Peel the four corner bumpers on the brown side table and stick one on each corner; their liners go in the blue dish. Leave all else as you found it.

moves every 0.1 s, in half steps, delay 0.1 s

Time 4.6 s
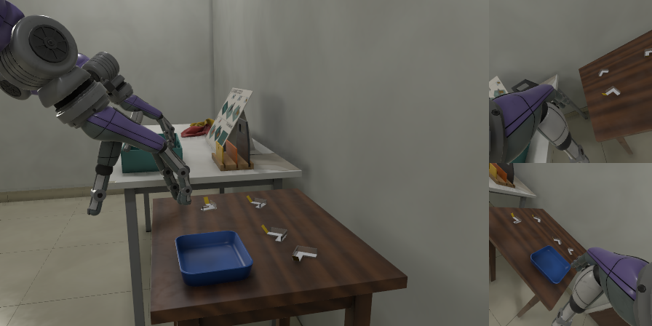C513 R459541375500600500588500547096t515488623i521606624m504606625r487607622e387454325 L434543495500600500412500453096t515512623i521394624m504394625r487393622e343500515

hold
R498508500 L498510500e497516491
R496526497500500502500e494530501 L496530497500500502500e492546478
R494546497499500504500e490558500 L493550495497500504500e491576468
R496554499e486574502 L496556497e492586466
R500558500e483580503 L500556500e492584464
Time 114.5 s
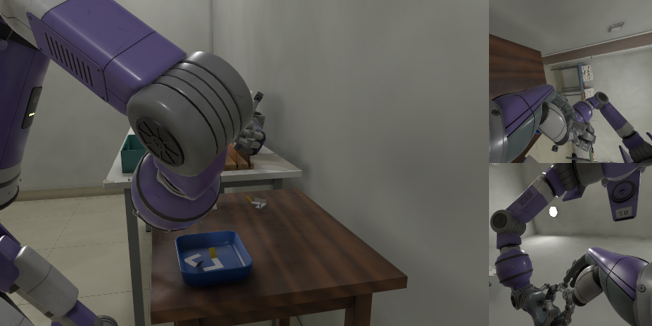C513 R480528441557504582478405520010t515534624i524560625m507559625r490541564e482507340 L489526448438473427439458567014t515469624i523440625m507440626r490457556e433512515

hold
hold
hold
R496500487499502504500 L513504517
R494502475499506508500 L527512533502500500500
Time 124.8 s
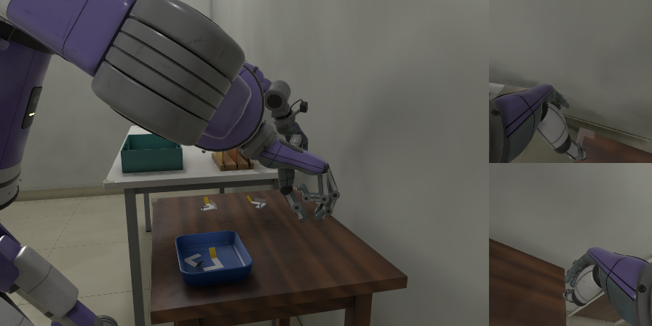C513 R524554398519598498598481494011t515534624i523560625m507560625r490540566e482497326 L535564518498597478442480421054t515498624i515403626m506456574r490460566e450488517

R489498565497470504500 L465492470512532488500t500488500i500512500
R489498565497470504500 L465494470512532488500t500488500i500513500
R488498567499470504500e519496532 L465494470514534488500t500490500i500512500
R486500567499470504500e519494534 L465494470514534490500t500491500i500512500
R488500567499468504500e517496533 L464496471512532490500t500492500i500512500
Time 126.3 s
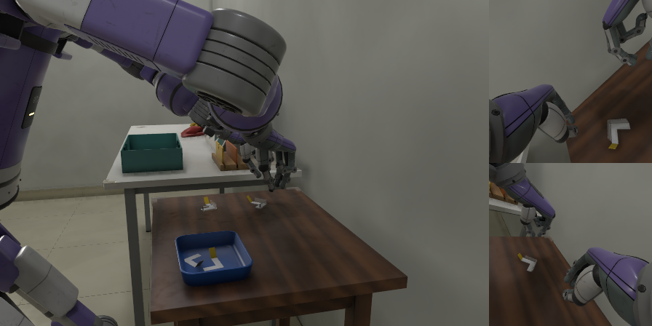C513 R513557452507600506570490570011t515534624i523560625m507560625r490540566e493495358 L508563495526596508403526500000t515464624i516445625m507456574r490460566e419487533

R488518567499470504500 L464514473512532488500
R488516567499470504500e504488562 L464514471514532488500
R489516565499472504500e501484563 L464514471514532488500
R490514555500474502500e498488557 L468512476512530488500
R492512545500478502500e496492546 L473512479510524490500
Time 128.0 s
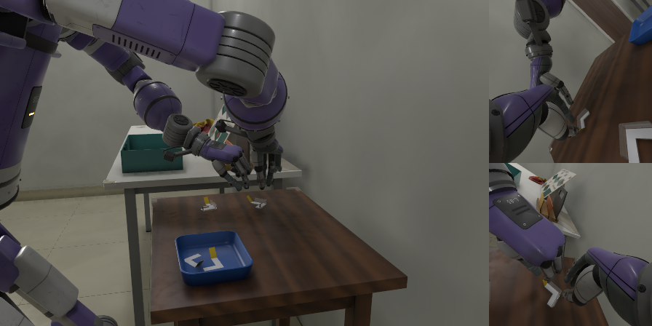C513 R509565478501600506538494592011t515534624i523560625m507560625r490540566e493493383 L495569484546588509419537546000t515464625i516442626m506456574r490460566e409491533

R500538502 L515528505e517516493
R500532500 L512524500e517512493
R500526500 L511518496
R500524498 L507510497
hold
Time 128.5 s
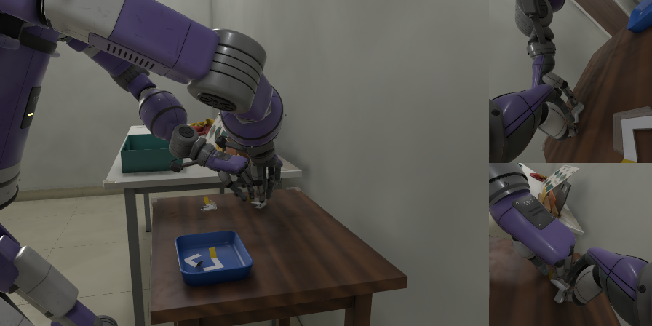C513 R509573479501600506538494592012t515534624i523560625m507560625r490540566e490497385 L498576485546588509420537546000t515464624i516442626m506456574r490460566e413495531

Rt501499501
Lt501502500
Rt501498501 Lt501498500i500504500
L504502503t501496501i500506500
Rt502498501 L505500505t501497501i501507500
Lt501496500i501505499
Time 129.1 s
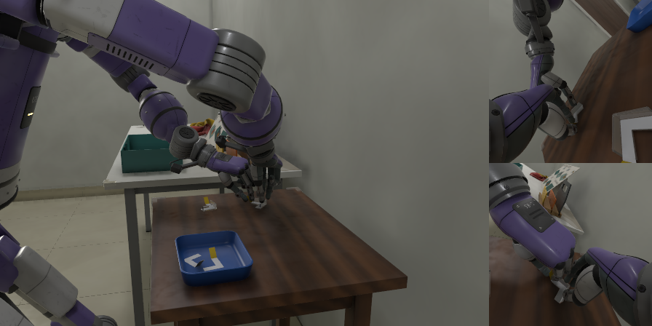C513 R508573478501600506538494592011t514534624i523560625m507560625r490540566e490497385 L498576485546588509419537546000t514461624i516444626m506456574r490460566e413496531

Lt500495498i501507498r500500499
Rt502498502 Lt501485494i502514494m500500497r500500497
Lt502479490i504520490
Rt501497502 Lt501487495i503513495m500500497r500500497
Lt500491496i502510496m500500497r500500497
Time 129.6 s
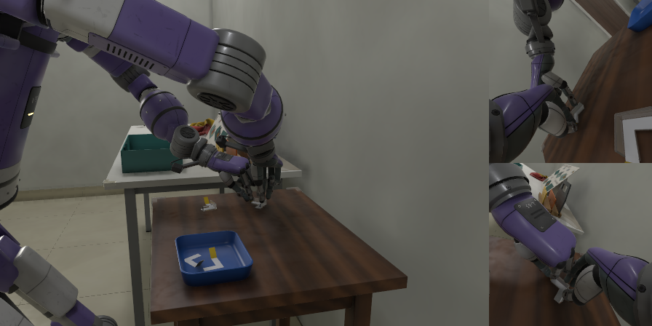C513 R509573479501600506538494592011t515534624i523560625m507560625r490540566e490497385 L499576485546588509420537546000t516459624i517448625m506456572r490460564e414496531

Lt500491497m500500497
Lm500500497r500500497
Lt500490496i501513495m500500497r500500497
Lt500491497i501511496m500500497
Rt501496500 Lt500490496i502512495m500500497r500499497
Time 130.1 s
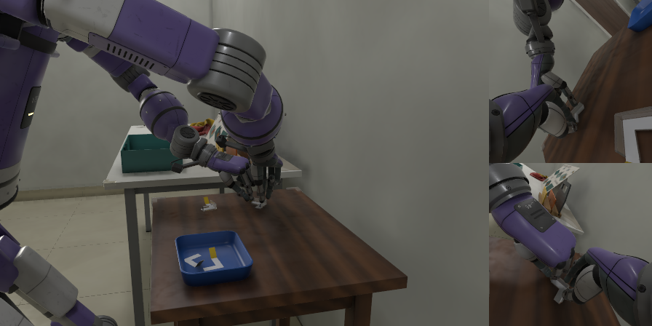C513 R509573479501600506538494592011t515534625i523560625m507560625r490540566e490497385 L499576485546588509420537546000t516459624i516448626m506456567r490460560e413496531

Lt500491497i502511496m500500497
L502500502
L504496501t500488496i502514495m500499498r500499499
L506490501t500491497i502511496
L506484499r500499499
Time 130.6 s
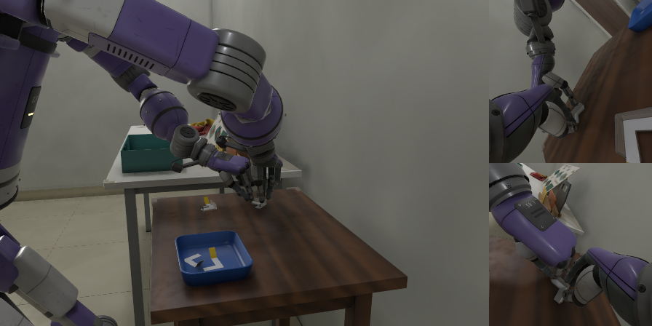C513 R509573479501600506538494592012t515533624i523560625m507560625r490540566e490497385 L499575485546588509420537546000t515459624i516448626m506456563r490458557e414495531

L506480499498500498500r500499499
Rt501496502 L504476501497500495500
L499472504497500495500t501490496i502512495
L491470507497500495500t501491497i502511496
L488472508
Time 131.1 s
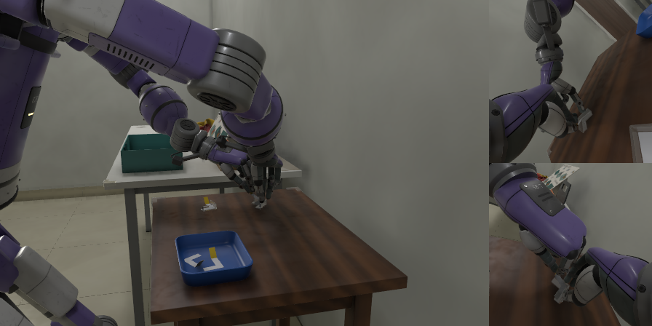C513 R509573479501600506538494592012t515533624i523560625m507560625r490540566e490497385 L500569485548587508420540546000t515459624i517448625m506455563r490457555e412493532

Rt502496502 L491482507498500498500
L499494504
hold
hold
hold
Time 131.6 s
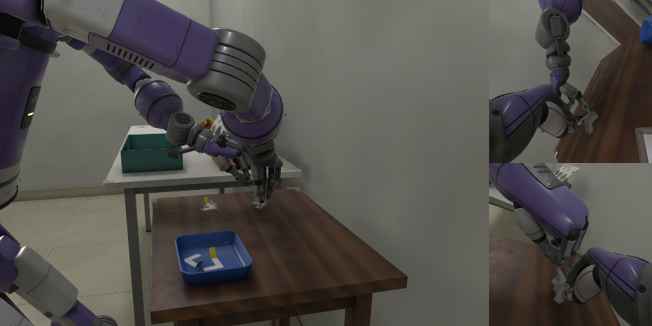C513 R509573479501600506538494592012t515534625i523560625m507560625r490540566e490497385 L498565486550586507421542545000t515459624i518449626m506455563r490457555e409490534

hold
hold
L504504503
Rt501496500
hold
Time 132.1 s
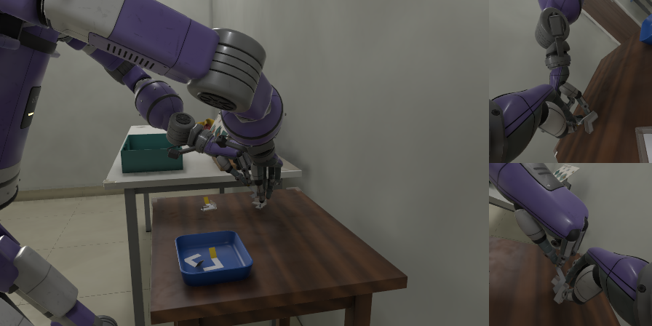C513 R509573479501600506538494592012t515534625i523560625m507560625r490540566e490497385 L498565486550586507421542545000t515459624i518449626m506455563r490457555e409490534

hold
Rt501496501
Lt502492497i500508496
Lt502494498i500507497
Li501506498r500500501
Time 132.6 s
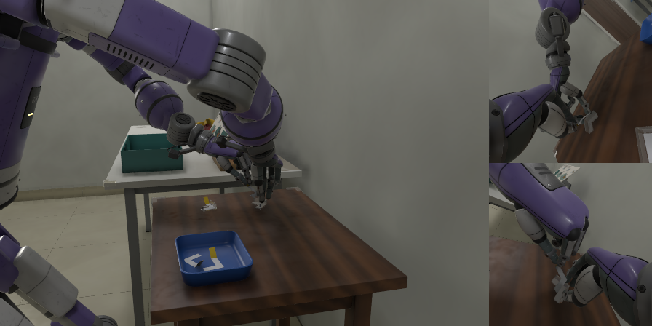C513 R509573479501600506538494592012t515533624i523560625m507560625r490540566e490497385 L498565486550586507421542545000t515459624i517448625m506455563r490457555e409490534

Lt502495498i501506498m500500501
Rt501496502 Lt502496499m500500502r500501502
Lt501496499
Li501505499
R500514498t501495502 L497502495496500501500m500501501r500500501
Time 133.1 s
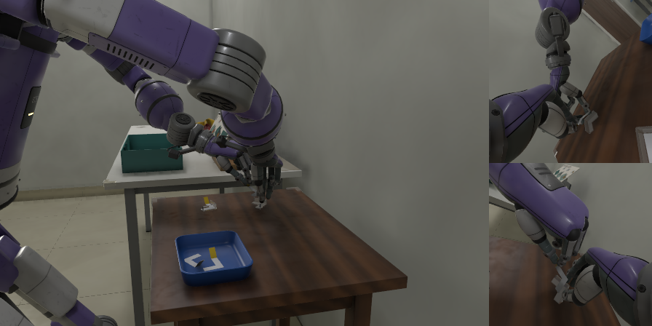C513 R509573479501600506538494592012t515534624i523560625m507560625r490540566e490497385 L498565486550586507421542545000t515459624i517448625m506455564r490458557e409490534

R501496496502500500500 L487500483488496500500m500501502r500500501
R506478487502504498500 L475500471480494499500t501496499
R515462470505510497500e516486456 L464498459474492500500r500500501
R525460450505518495500t500502499e517488438 L458498450467490500500i500504498
R536468435505524495500t499504498 L456500448464488500500e489514496
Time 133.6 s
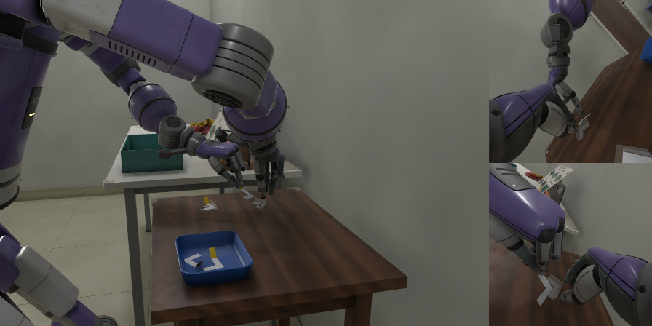C513 R511568474503600508542492590016t516529626i523560625m507560625r490540566e492496380 L492565478550586495419549534000t515460624i517449626m506456566r490458559e406492533

R539476428505528493500 L455500445464488498500t501494498
R542478424505530493500 L453498441465488500500
R542478420505532493500 L453498429469490503500
R542478422506530491500 L459494418477492506500t502492497
R544480420506530491500e489502433 L466490403486498510500t502494498i500502499
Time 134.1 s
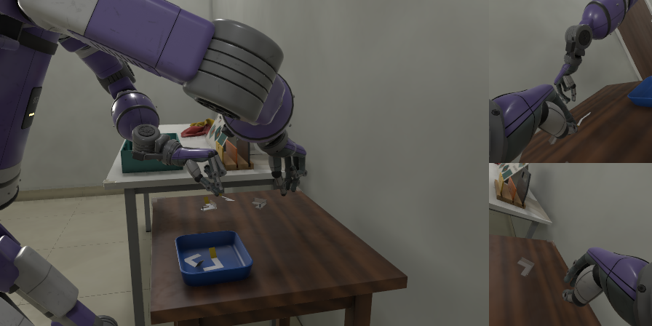C513 R522561454512599511564484575012t515533624i523560625m507560625r490540566e493497360 L480564461551582474417555509000t515461625i517450625m506456566r490458559e403497531

R542482420505530493500e489500437 L480484395500504514500
R542482424505530493500e486502443 L493482399513508517500t502493498e561548466
R542484422506530491500e483504446 L503482401523512518500t502491497i501503499e581548455
R544484420506530491500e481502448 L508482406527514519500t502490497i501504499m500499499r500500499e593546443
R542486422506530491500e482502454 L509482412529516519500t502489496i501505498m500499498r500500498e599540434
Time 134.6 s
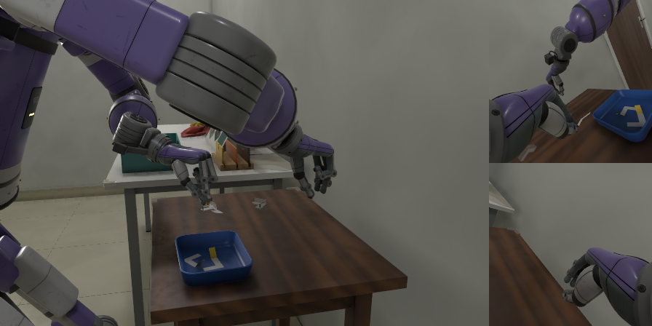C513 R534555433523597512580474554012t515533624i523560625m507560625r490540566e489498343 L477560434538590479411542517000t515461624i517450625m506456566r490458559e415510523

R542488422505532493500e483500458 L511484415529516517500t502488496i501506497m500500497r500499498e603534422
R544486422505532493500e482500462 L511486415531516518500i501510496m500500498r500499498e603528408
R541490426505530493500e483500467 L510496420529516517500t501492497i501509496m500500498e592520404
R539490428504528490500e485498471 L512508421528514517500t501494498i501508497e580514402
R533492439503524492500 L508526443520510512500t502492498i502509497
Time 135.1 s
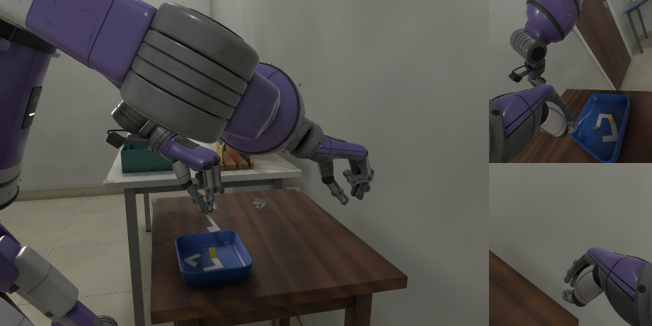C513 R546552412533594509590466527012t515533624i523560625m507560625r490540566e484498332 L479557413521598500410519538000t515459624i517448625m506455563r490457556e441519501

R527492452503520494500 L503540472t502491497i502510497
R517496471503512496500 L499540496502502502500t502492497i502509497
R508496487 L500520502t501491497i501511496
Lt501494498i500507497
Lt501496499i500504499m500500501r500501501
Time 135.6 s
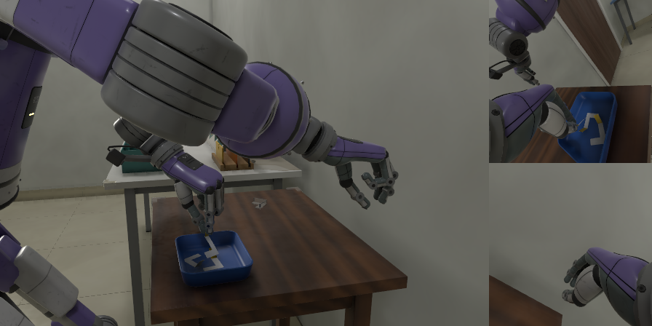C513 R551550403537593507591462515012t515533624i523560625m507560625r490540566e482498328 L479565407517598506410513543000t515459624i517449626m506455563r490457556e446522491

Lm500500503r500501502
hold
Lr500501502
hold
L498498500
Lm500501501
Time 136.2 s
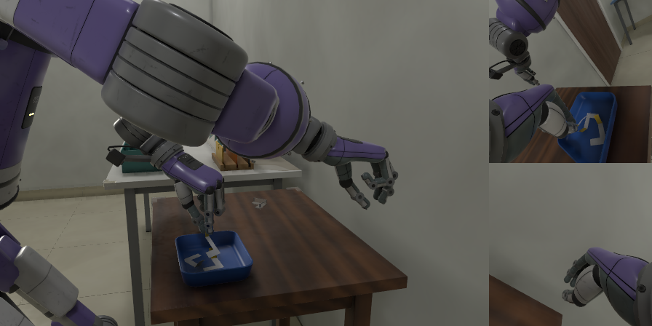C513 R551550403537593507591462516012t515533624i523560625m507560625r490540566e482498328 L479565407517598506410513543000t515460624i517448626m506455566r490458559e446522491

hold
hold
Lt500498499i500502499
Lt500499500i500499500m500499499
Lt500501500
Lt501501500i500497501
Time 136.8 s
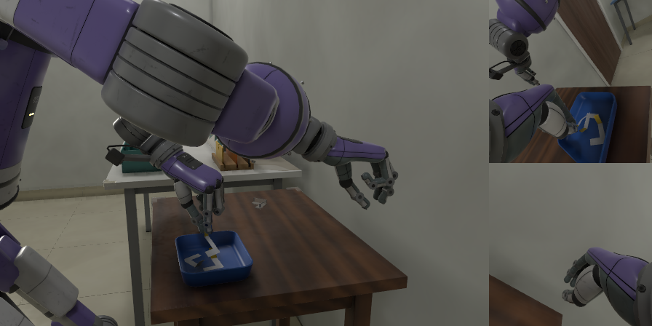C513 R551550403537593507591462516012t515533624i523560625m507560625r490540566e482498328 L479564407517598506410513543000t515461624i517449625m506456566r490459559e446522491

Lt500501500i499496501
Lt500502499i499495500
Lt500508500i499489500m500501503r500501503
Lt500507500m500501505r500501505
Lt500504500i499492499m500501507r500501505
